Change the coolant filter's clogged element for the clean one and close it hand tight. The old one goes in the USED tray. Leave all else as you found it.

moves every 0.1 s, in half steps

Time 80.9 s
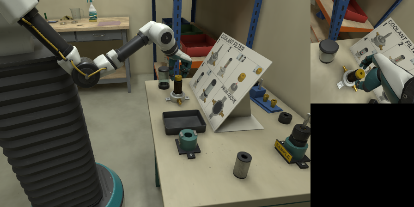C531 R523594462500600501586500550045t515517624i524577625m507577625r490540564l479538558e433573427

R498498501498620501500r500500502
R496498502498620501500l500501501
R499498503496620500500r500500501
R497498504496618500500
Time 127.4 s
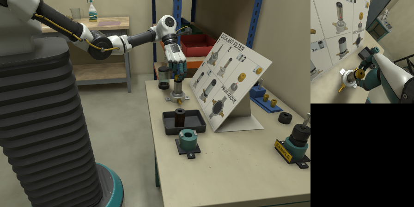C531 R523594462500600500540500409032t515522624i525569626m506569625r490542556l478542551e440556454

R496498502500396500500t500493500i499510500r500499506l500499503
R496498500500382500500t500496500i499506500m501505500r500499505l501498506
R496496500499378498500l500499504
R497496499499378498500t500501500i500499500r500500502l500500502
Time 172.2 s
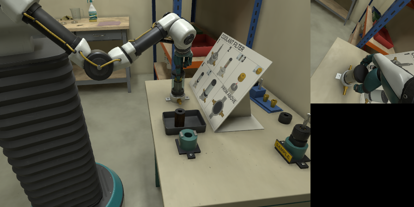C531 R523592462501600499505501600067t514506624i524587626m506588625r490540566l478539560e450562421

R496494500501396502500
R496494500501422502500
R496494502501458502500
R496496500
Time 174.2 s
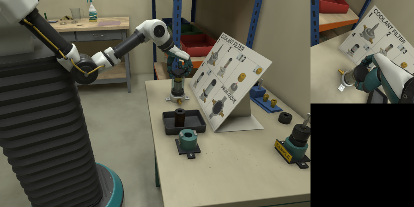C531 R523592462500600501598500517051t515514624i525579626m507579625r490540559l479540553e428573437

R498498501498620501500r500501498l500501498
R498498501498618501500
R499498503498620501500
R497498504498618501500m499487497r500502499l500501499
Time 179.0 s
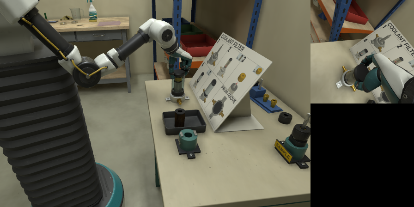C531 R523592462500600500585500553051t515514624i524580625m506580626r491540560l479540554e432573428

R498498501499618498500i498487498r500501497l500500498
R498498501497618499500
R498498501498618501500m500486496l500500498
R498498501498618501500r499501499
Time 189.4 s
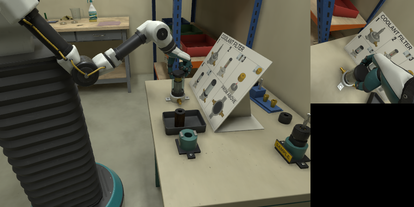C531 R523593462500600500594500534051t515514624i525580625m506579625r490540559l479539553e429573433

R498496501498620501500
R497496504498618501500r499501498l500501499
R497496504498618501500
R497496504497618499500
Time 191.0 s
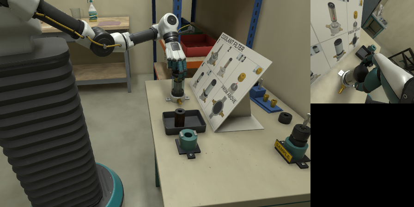C531 R523592462500600500527499404055t514511624i524581625m506581626r490543556l478542551e442553455

R496498502500432500500t500492500i500508500m500508500r500498502l500499502
R496498500500406500500i500506500m500506500r500499504l500499503
R494498501500390500500t501497500r500497504l501498506
R496496500500384500500t501501500r500499506l500499504
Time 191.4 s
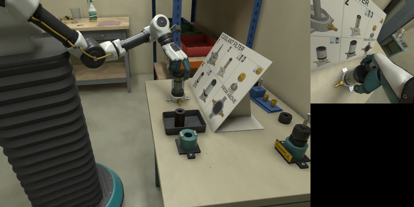C531 R523593462500600500574500433069t514504624i524587625m506588626r490541559l478540554e431565450

R498496501500382500500r500500504l500500502
R498498501500380500500r500500504l500500502
R498498501500380500500t500501500
R498498501500382500500r500500502
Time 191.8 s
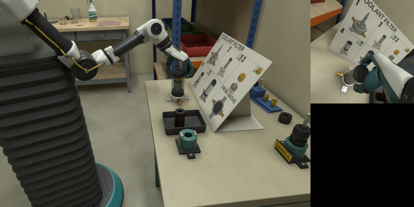C531 R523593462500600500600500506067t515506624i524587625m506588626r490540565l478540558e427572439

R498496501500382500500l501500501
R496498502500382500500r500500501l501500501
R496496502501380502500
R496496502501380502500l500499501
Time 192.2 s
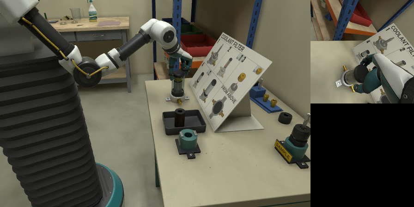C531 R523593462501600499566501575067t515506624i524587625m506588626r490540566l479540559e436571424

R498496501501380502500
R497496499502382504500
R497496499502386504500
R496494500502394504500
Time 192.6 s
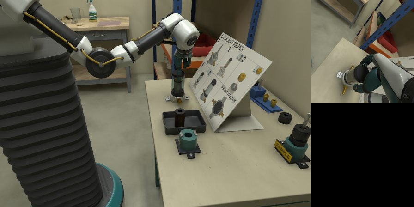C531 R523593462501600499494501600067t515506624i524587625m506588626r490540566l478539559e452560421

R496494502501410502500
R496492502501444502500
R496494500
hold
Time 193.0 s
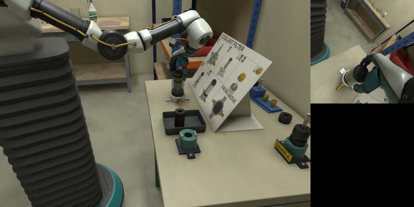C531 R523593462500600500454500589067t515506624i524587625m506588626r490540566l478539559e460548427

hold
R496496500499504498500t500503500i500498500m500498500
R496498502499512498500t500512500i500488500m500488500
R496498502500530500500t500512500
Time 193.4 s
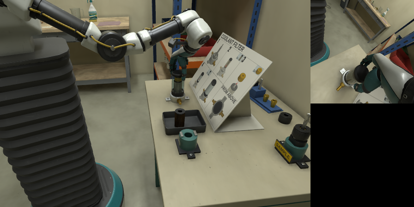C531 R523593462501600500456500590059t515510624i524583626m506584626r490540566l478539559e459550427

R498498501500550500500t500511500i500489500m500488500
R497498499500580500500t501508500i499497500m500497499
R497498499500604500500t502526495i498490498m500490496r500500497l501501498
R497498499500618500500t504542488i497481496m499482494
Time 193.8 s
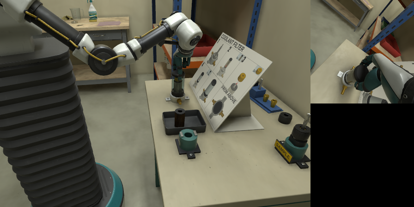C531 R523593462500600499503501600052t515514625i524580626m506580626r490540565l479539559e450561420

R498498501501620497500t505544486i497477495m499478493r500500497l501500497
R499498503501620497500t505545484i497474494m500475492r500500497l500500498
R499498503499620498500m500475492r500500497l500500498
R499498503500620500500r500500497l500501498
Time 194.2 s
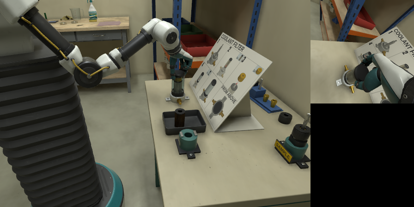C531 R522593462500600500574500568050t516515625i524580625m506580625r490540561l479539556e435572425

R498498501500620500500r500500497l501501498
R498498501499620498500
R498498501497620499500t503543486i498475495m500477493r500501497l500501498
R498498501497622499500t503542486i498476495m500478493l500500498
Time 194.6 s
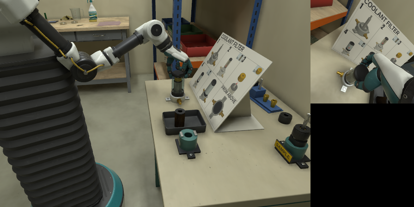C531 R522593462500600501600500495050t515515625i524579625m506580625r490540558l479541553e426572441

R498498501498622501500t504540487i497477495l500500498
R497498499498622501500t506539488i497479496m499479494r499501499l500501499
R496498497497614499500t510537489i497481496m499480494
R494496496497580499500t516535491i496483497r500502499
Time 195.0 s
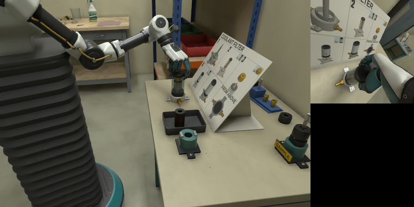C531 R523593463500600500567500426047t500516623i527576625m508580625r490542556l478542551e433563451

Rt524532493i494486497m498481495
R491494495t530529495i494488498m496483496
R492494497501508502500t529526496i494489498
Rt527524497i493488498m497485497
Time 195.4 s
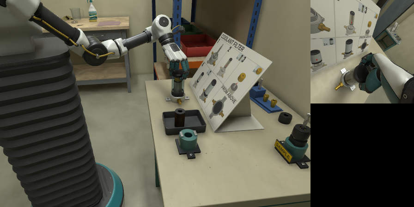C531 R522593461501600499556499417047t503516623i527578626m506577625r490543556l478542551e435561452

Rt523523496m499490497
Rt522525495i496485497
Rt511513499i498492499m500496499
R503494507t499500500i501500500m500500501
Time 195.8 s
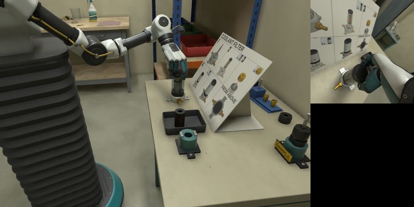C531 R522593461500600499555499417047t505515623i524579626m505576625r490543556l478542551e435561452

R503486507t500498500i501502500m500502500
R503472505t501496500i501504500m500504500
R500450500502498499500t505490500i500510500m500510500r500499502l500499501
R497430490501492497500t509481500i499516500m501519499r500497503l500500503
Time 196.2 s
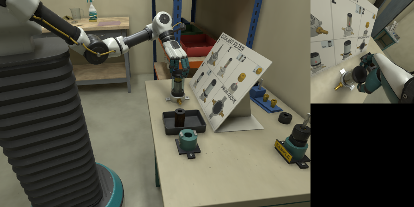C531 R523589462501600500554499416059t506510623i525584626m505582625r490543556l478542551e436560453

R492422470499480494500t508486501i499510500m501514500r500498506l500499504
R485422447497466488500t505495501m501506500r500499504
R483430433495454485500t503502501l501497504
R480442436492450479500r500500502l501498503
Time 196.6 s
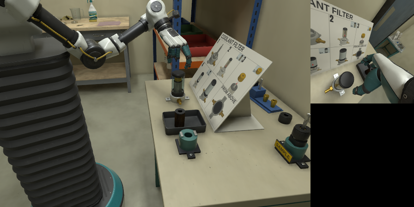C531 R521575453507600499570494429082t514497624i524594626m506595626r490540562l478540556e432565449

R481452447490448476500t501502500l501499503
R476460456487448473500r500500502
R473466462486450471500r500500502
R466470466483454470500i499500500r500500502l500500501
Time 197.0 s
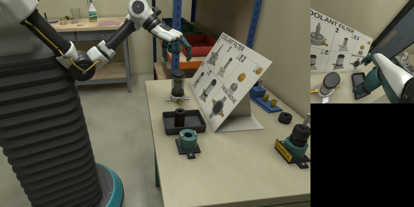C531 R518567443525597497587477457080t515499624i524594626m506595626r490540564l479539559e423574441

R459472466480456468500r500500502
R453474467476460465500
R460480473480470472500
R475488485
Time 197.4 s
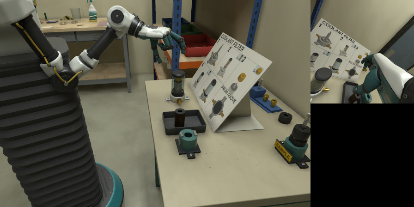C531 R511562437546589493588454486080t515499624i523594626m506595626r491540566l479539560e407581433

R494494496497496495500
hold
R502500504
hold
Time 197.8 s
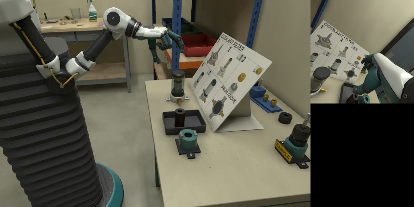C531 R511562436548587493587452488080t515499624i523594626m506595626r490540566l479539560e406581431

hold
hold
hold
hold
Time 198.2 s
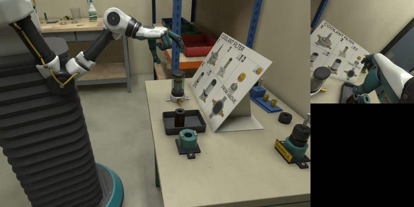C531 R510562436548588493587452488080t515499624i523594626m506595626r490540566l479539560e406581432

hold
hold
hold
hold
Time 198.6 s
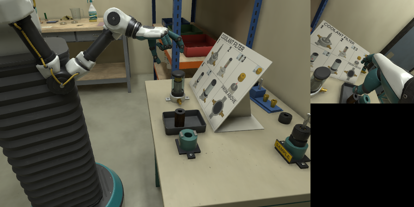C531 R511562436548588493587452488080t515499624i523594626m506595626r490540566l479539560e406581432

done
